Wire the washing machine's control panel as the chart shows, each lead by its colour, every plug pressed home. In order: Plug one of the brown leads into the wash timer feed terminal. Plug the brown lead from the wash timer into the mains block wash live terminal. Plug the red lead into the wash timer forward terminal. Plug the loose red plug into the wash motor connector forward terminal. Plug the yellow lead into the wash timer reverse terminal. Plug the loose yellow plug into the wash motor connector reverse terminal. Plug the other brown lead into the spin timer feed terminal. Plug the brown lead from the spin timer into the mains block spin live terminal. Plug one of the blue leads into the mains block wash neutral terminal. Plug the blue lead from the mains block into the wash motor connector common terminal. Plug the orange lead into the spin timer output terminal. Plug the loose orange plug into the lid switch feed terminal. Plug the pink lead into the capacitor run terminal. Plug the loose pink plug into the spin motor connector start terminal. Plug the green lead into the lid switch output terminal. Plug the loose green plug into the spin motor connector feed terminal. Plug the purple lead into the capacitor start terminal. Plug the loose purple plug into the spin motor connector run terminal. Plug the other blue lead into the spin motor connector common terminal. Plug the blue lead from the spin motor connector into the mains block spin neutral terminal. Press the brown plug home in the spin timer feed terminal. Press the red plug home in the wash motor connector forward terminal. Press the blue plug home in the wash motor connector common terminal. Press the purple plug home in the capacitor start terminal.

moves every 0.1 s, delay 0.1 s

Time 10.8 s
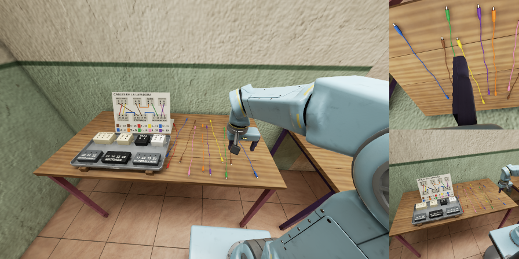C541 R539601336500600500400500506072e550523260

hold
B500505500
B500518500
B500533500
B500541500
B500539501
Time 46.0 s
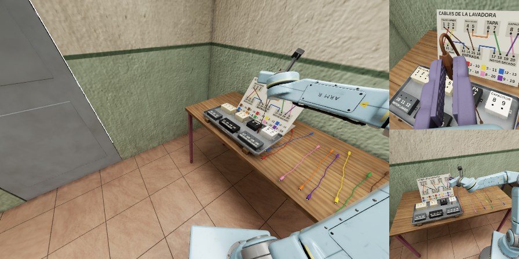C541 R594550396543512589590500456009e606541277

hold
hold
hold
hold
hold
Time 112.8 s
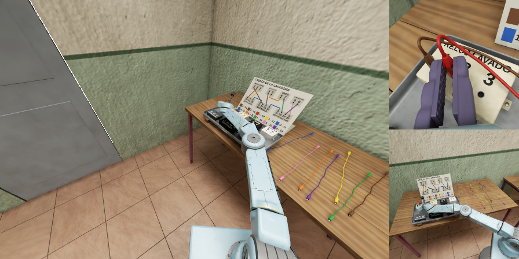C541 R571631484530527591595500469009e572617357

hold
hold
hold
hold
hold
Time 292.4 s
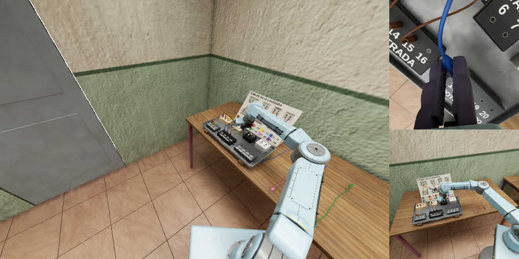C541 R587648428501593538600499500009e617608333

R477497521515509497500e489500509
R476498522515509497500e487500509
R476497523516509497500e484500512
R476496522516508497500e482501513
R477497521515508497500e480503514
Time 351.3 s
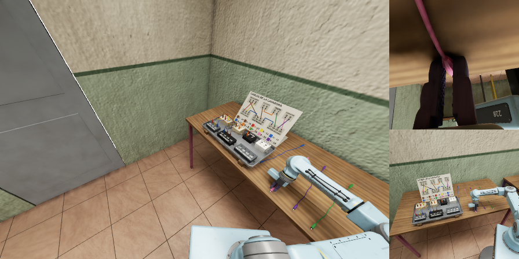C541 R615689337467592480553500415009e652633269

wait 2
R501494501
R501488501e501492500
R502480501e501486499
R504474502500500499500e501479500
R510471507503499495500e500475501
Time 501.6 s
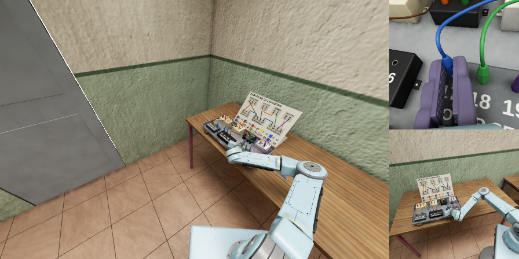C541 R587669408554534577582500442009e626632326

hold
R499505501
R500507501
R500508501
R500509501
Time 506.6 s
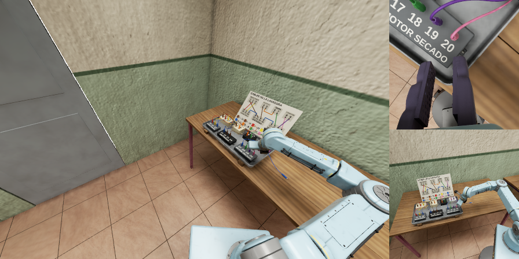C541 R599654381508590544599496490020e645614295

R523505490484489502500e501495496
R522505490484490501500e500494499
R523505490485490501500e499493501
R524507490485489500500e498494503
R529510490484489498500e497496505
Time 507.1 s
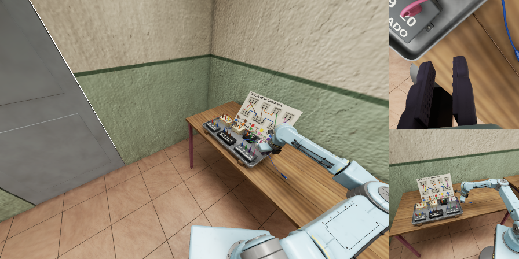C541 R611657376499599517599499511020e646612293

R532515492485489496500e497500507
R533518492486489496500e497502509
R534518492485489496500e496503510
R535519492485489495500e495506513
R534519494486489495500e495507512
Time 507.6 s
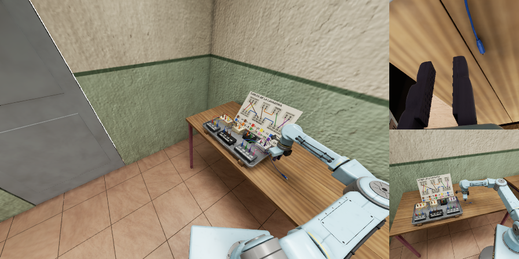C541 R629664371504599489595500532020e644612297

R524519495491493496500e498510508
R514520495495496498500e501513501
R507517496e502513498
R503513498
R501506499
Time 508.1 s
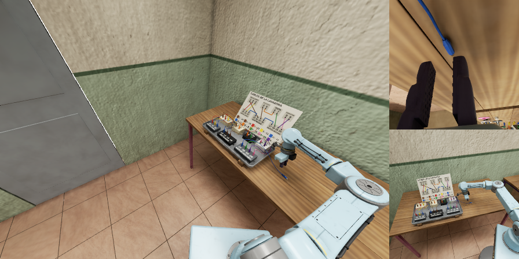C541 R640675368511596475590501544020e643618300

hold
hold
hold
R500504496500499500497
R501509491501498500500
R503514486501498500500
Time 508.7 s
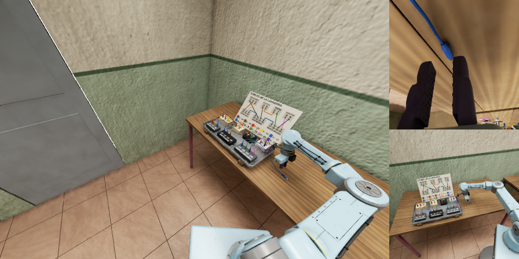C541 R640677367511596475590501544018e644620299

R503516484501497501500e508517481
R503516486501497501500
R502514491501498500500
R501512496
R500510498
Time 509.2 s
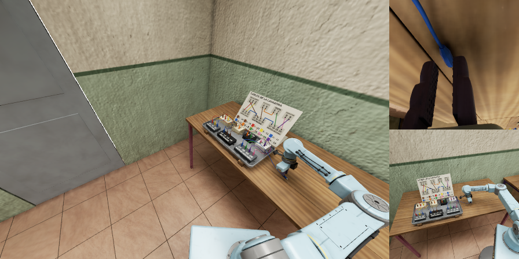C541 R642685360512597478588500548017e647627291

R500507499
R500505500
hold
hold
hold
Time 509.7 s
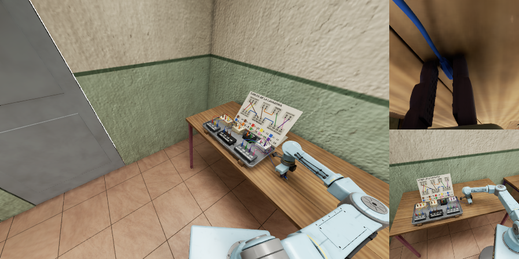C541 R642689360512597477588500548017e647630291

R499500499
R499500499500500500483
R499500499
hold
hold
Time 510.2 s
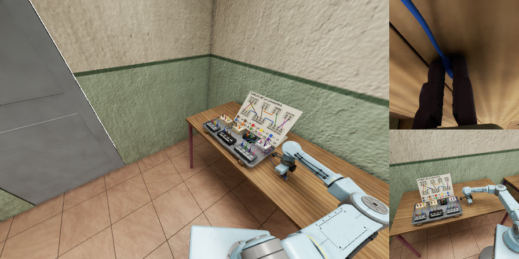C541 R641689359512597478588500548010e647629291

hold
hold
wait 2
R499494501e500500500
R498488502e500494500
R498481503e500485502
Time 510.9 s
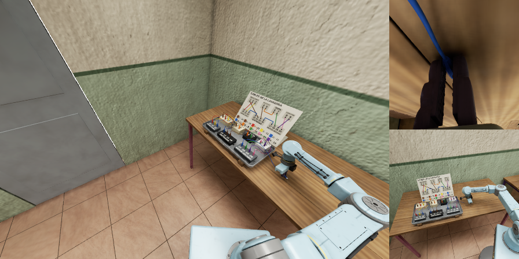C541 R641687360512597478588500548009e647629291

R497476503
R496473505501500501500
R493473508503502501500e498482503
R486474514507505502500
R480474519512508504500
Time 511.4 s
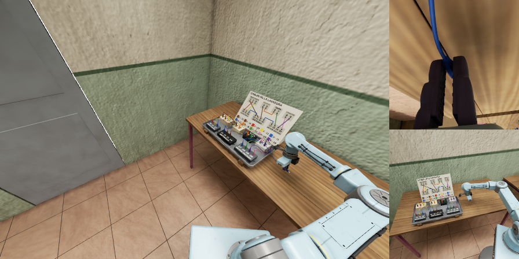C541 R638673363511598481589500546009e647619292

R477472521515510505500e500492499
R477471521515510505500e500495499
R477471521515510505500e500495499
R477471522515510504500e499495501
R477470522515510504500e498495503
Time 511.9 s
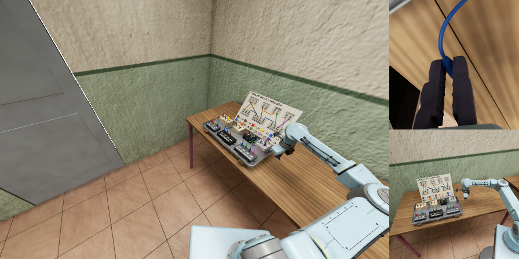C541 R626658374501600507596497528009e646614292

R477471523515509505500e498495504
R477470523515509505500e497495506
R477472523515510504500e497496507
R477481523515510502500e497501508
R478489522515510499500e497504509
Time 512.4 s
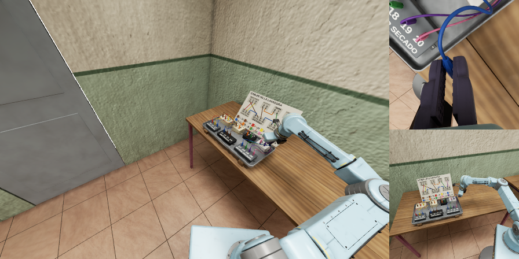C541 R613642387497594534600500510009e645611295

R479495522515510498500e496507511
R479495522516510498500e495506512
R478496521516510497500e494505514
R478495521515510497500e492504518
R478496521515510497500
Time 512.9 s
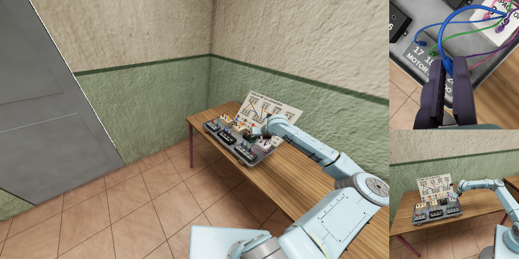C541 R601638399510580559599496490009e642613302

R479497521515510497500
R479496520515510497500e487505523
R479495520515510497500
R478496519516510497500
R478497519515510497500e481507527
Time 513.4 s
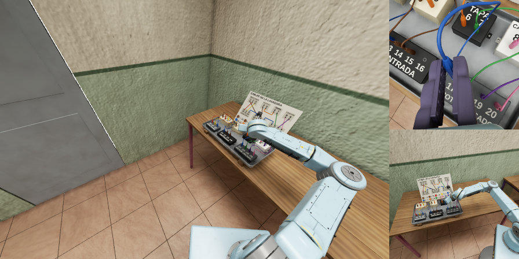C541 R590636410526561575595497470009e635615314

R481504518513509497500
R485512516511507497500
R487519514508505497500
R489526514506504497500
R491529514505503498500
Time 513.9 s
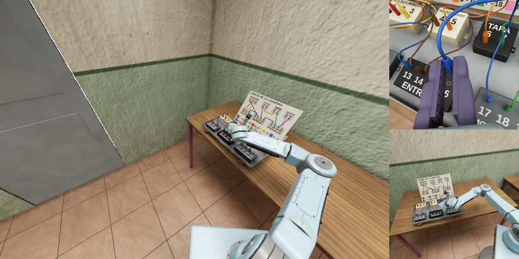C541 R581641419539543581590500456009e626620327

R492528513505503498500e487529512
R491528511506503497500
R491528510505503497500
R495523506
R498516501501500499500
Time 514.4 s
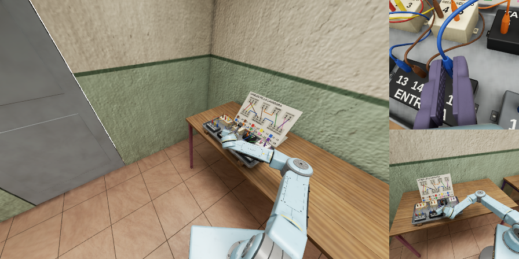C541 R576658425546533582587500451009e618636333

R500514499
R499513500
R499510500
R499507500
R500504500
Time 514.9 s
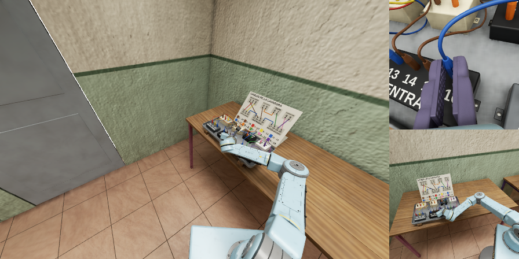C541 R576665425546533583587500452009e617640334

hold
hold
R500500500
hold
hold
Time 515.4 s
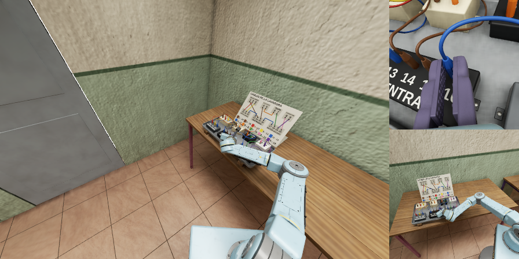C541 R576665425546533583587500452009e617641334

hold
hold
hold
R500502500
R500505500
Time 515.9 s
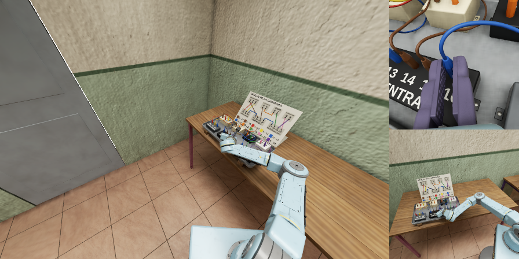C541 R576665425546533583587500452009e617641334

R501506500
R501505500
R500505500
R500505501
R500504501
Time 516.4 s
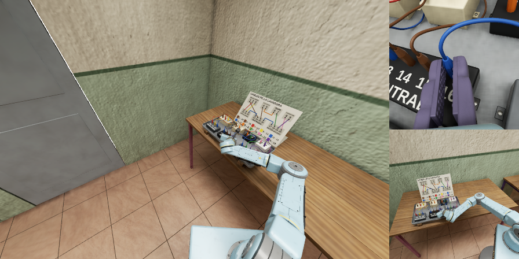C541 R576668425546532583587500452009e617642334

hold
hold
R500504501
R500506501
R500507501
R500507501
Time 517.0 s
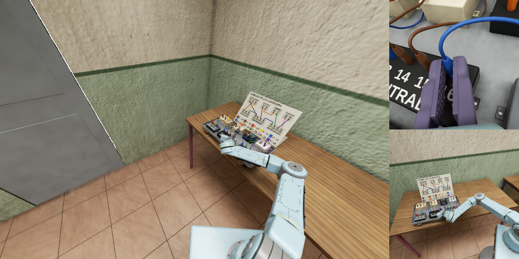C541 R576669426546532583587500451009e616643334

R500508501
R500507501
R501507501
R501508502
R501509502
hold
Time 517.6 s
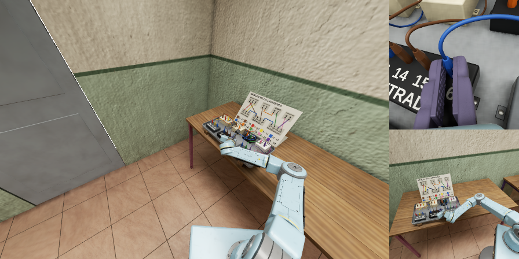C540 R576670426546531583587500452009e616643334

hold
R500506502498500501500
R500503502
R500501502
R500498501
hold
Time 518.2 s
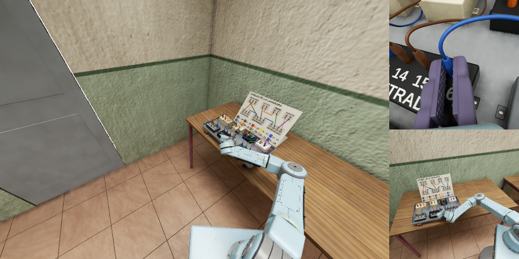C541 R576669425546533583587500451009e616643334

R500498501
hold
hold
R500499501501500500514
R500500501501500500507
R501501500
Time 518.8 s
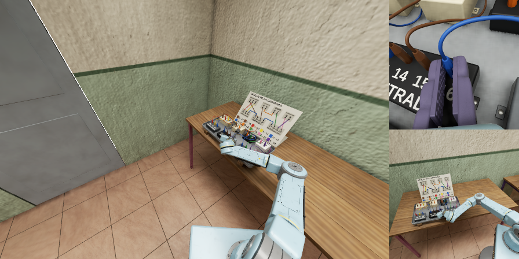C541 R576669425546533582587500451013e616643334

R501501499
R500499496
R497497493
R494494488
R492490485
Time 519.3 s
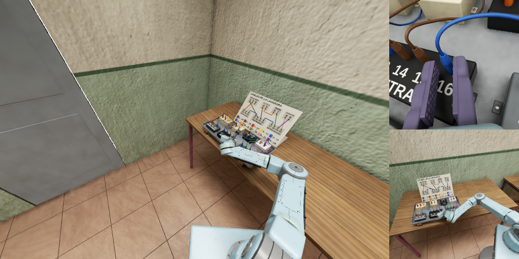C541 R575669423546533583587500451016e617643333

R490485482
R489483482
R492488488
hold
hold
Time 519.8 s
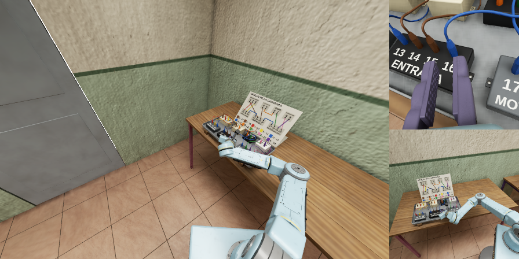C541 R571662415546533583588500452016e618643332

hold
R500494501498500501505
R500486503496500502500
R500477505493500504500
R502473509491500505497e498478506
R507476520490501506500e496478507
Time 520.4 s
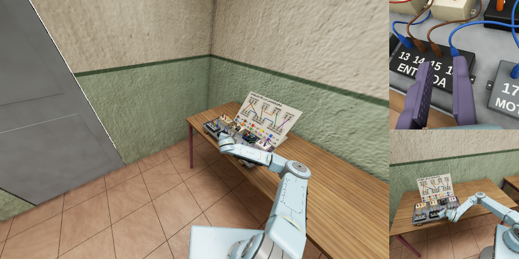C541 R571656416545539581587500451021e618639333

R512481531489501506500e492479509
R514485535489501506500e488481511
R513491533491501506500e487486511
R513501532493501505500e486494511
R513510529494500504500e486503510
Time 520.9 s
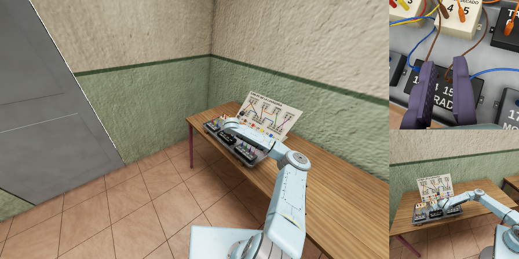C541 R576646432541558570586500450018e613627339

R513514529495500503500e486505510
R512515528496501502500e483505511
R510517525496501502500
R509515520497500502500
R507516513
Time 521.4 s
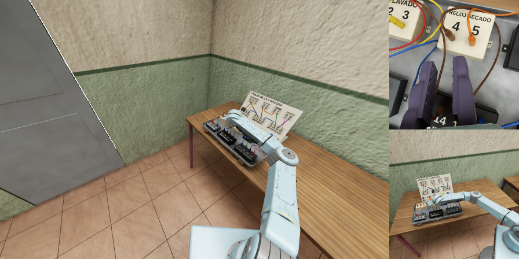C541 R583652447538567563586500448018e604629344

R505515509
R504512506
R503509504
R501505502
R500502501
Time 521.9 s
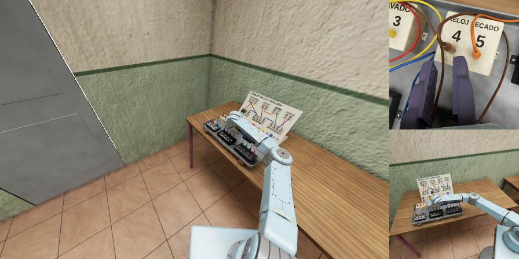C541 R585659452537568563586500448018e601631346

hold
hold
R500502501
R501505503
R503507505
R505508506
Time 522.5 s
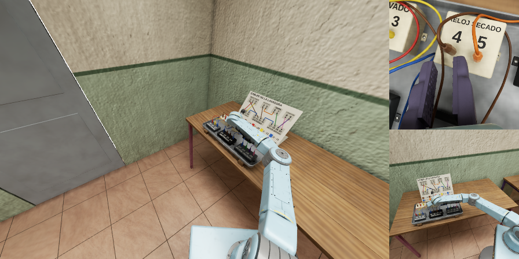C541 R586661453537568563586500449018e600632347

R504508506
R504508506
R503506505
R502504504
R501503503
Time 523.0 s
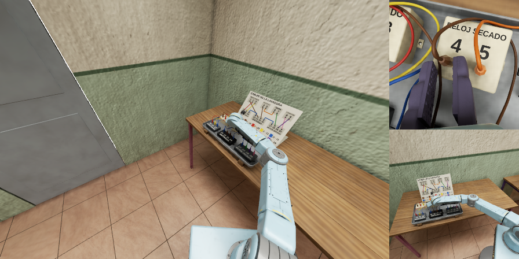C541 R588665456537568563586500448018e598634348

R501503502
hold
hold
hold
R501499501
R501499502500500500482
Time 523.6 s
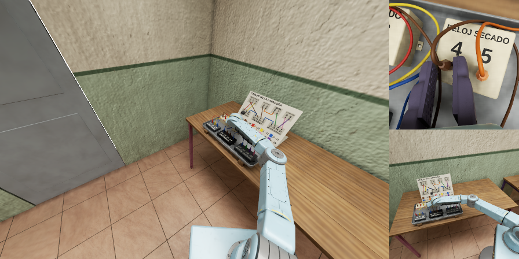C541 R588666457537568563586500449018e597634348

hold
hold
hold
hold
hold
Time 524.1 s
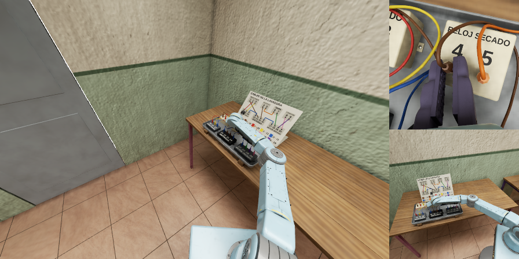C541 R588666457537568563586500449009e596634348

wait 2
R500501500
R500503500
R501505500
R501506500e499507500
R501508500
R501509500
hold
